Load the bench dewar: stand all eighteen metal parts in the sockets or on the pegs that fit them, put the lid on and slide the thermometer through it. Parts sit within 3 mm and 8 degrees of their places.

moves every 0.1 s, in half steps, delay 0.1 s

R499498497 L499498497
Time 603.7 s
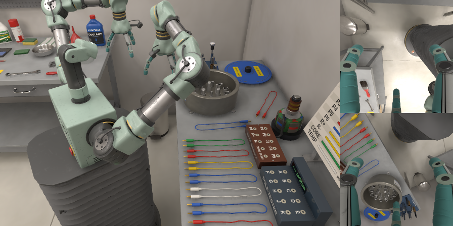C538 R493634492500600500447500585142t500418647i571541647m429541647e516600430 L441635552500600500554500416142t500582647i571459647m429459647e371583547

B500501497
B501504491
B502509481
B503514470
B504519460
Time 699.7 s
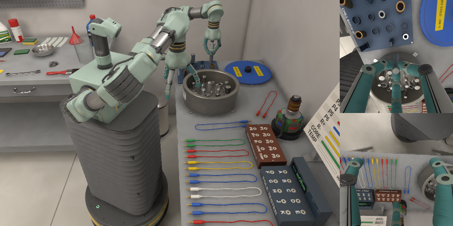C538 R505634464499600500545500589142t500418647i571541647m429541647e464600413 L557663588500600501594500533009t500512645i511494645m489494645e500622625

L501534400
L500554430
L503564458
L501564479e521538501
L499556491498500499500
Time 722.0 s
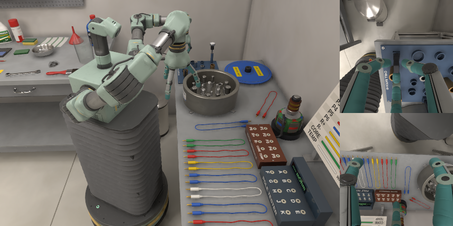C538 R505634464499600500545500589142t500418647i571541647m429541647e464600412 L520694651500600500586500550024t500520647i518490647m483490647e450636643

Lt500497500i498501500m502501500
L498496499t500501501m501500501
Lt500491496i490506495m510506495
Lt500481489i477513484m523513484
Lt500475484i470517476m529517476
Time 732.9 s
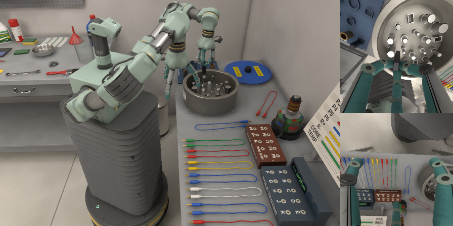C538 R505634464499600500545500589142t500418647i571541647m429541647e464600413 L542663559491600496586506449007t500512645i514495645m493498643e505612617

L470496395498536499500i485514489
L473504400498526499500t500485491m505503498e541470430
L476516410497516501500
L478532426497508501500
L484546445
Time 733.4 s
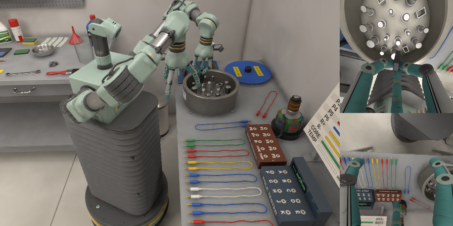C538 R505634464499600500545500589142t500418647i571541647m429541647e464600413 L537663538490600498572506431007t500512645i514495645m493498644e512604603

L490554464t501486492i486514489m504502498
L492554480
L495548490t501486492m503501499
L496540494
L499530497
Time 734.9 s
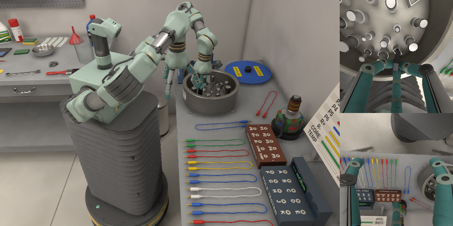C538 R505634464499600500545500589142t500418647i571541647m429541647e464600413 L535679531490599497571505430007t500512644i513495645m493497644e519608598

L494476498t501487492i485514488m502501498
L495468496t501487493i486514489m502501499
L497458497t501488493e494488493
L498450499503498499500t501486492i484515488
L504442506503492499500t501486492i485514488
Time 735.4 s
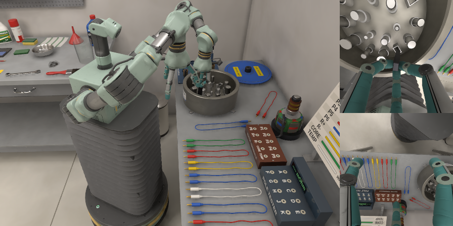C538 R505634464499600500545500589142t500418647i571541647m429541647e464600413 L535675530490599497571505430007t500512644i513494645m493496644e518606598

L512438513505486498500t501487493
L524448526505480498500t501488493
L537462539505476498500t501488493i485514489
L548480550507472498500t501487493
L556490555508468496500t501487492i485514488e498508512
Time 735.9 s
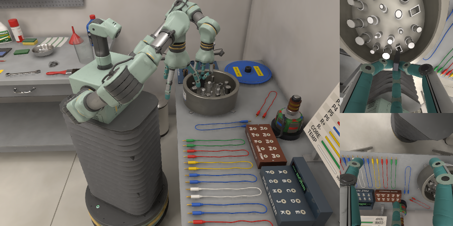C538 R505634464499600500545500589142t500418647i571541647m429541647e464600413 L538665534491600499577506437007t500512644i513494645m493496644e514603598

L558498556510466497500t501487493
L559500554510464497500t501488493
L557500553510464497500t502487493
L557496553508464495500t502487493
L556496557508466495500t502487493i484515488
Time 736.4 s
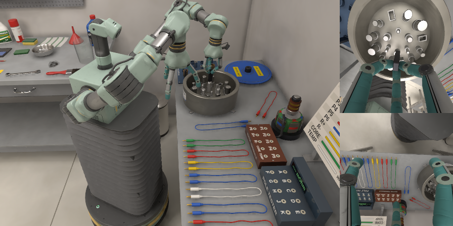C538 R505634464499600500545500589142t500418647i571541647m429541647e464600413 L549665544492600502589508455007t500512644i513494645m493496644e513604601

L555496559508468495500t502487493
L553498558508470496500t502488493m502500499
L551502553508474496500t502488493i485514488
L542514541505478498500t502488494
L531530531505484498500t502487493e522524499
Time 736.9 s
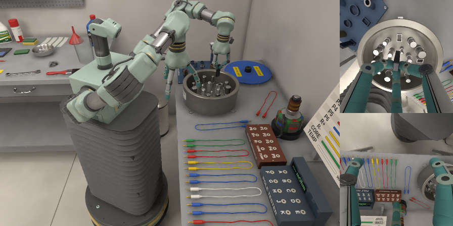C538 R505634464499600500545500589142t500418647i571541647m429541647e464600413 L562665556494600505597507478007t500512644i513494645m493496644e513604601

L519542518503490499500t502487493i484515488m502501499
L509546510503494499500t502488493
L501544503t502488493i485514488
L496538499t502488493
L496530499t502488493
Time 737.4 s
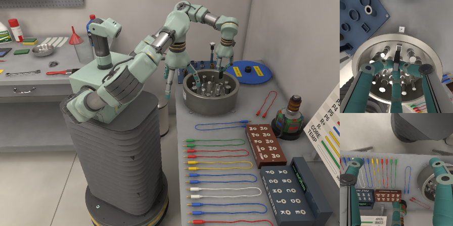C538 R505634464499600500545500589142t500418647i571541647m429541647e464600413 L567673561494600507599507486007t500512645i513494645m493496644e516609602

L496522499t502488493i484514488
L498516499t502487493
L497510501t502487493i484515487
L497504501t502488493
Lt502488494i484515488
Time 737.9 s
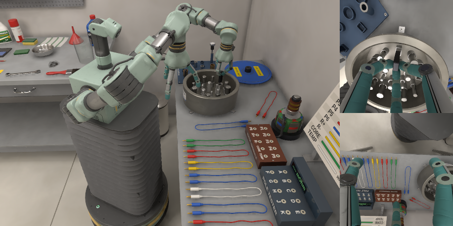C538 R505634464499600500545500589142t500418647i571541647m429541647e464600413 L567678560494600507599507486007t500512644i513494645m493496644e518611603

Lt502488494
Lt502488494
Lt502488493i484514488
Lt502489494i485514489
L498498499499502497500t502489494i485513489
L496500499t502490494m501500499
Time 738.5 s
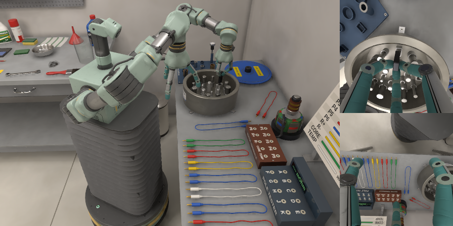C538 R505634464499600500545500589142t500418647i571541647m429541647e464600413 L567679561494600507599507486007t500512645i513494645m493496644e518612603

L496502499498504495500t502490494i486513489
L496504499498504495500t501489494
L498506499498504495500t502487493i482515486m503501499
L498506499498502495500t502486492i481516485
L498506499t502486492
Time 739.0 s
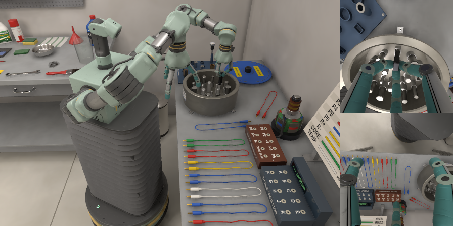C538 R505634464499600500545500589142t500418647i571541647m429541647e464600413 L567680561496600506599505484008t500512645i513494645m493496644e517613605

L498506499t502487493i483515487
L497506501t502487493
L496508500t502486493
L496510500t502486492i482515486
L496514499t502487493i483515487
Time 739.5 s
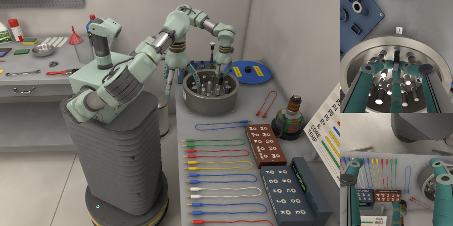C538 R505634464499600500545500589142t500418647i571541647m429541647e464600413 L567682561498600505599503484007t500512645i513494645m493496644e517614606

L496516499t502488493
L496518499t502488494i484514488m502501499
L496516499t502489494
L498514499t502489494
L498510499t502489494i485514488
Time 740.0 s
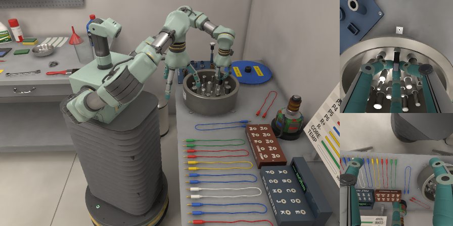C538 R505634464499600500545500589142t500418647i571541647m429541647e464600413 L567686561498600505599503484007t500512645i513494645m493496644e518616606

L497506501t502489494
L496504500t502488494
Lt502489494
Lt502489494
L498498499t502489494i485514489m501501499
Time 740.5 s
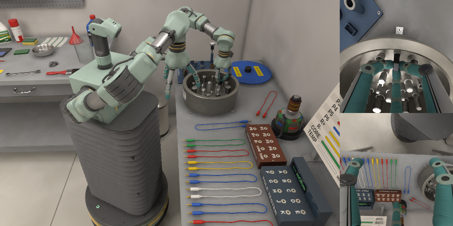C538 R505634464499600500545500589142t500418647i571541647m429541647e464600413 L567688561498600505599503484007t500512645i513494645m493496644e518617607

Lt502489494
L498496499t502489494
Lt502488493i485514488
Lt502488493i484514487m502501499
Lt501491495i487511491
Lt500497499i496504498m501500500
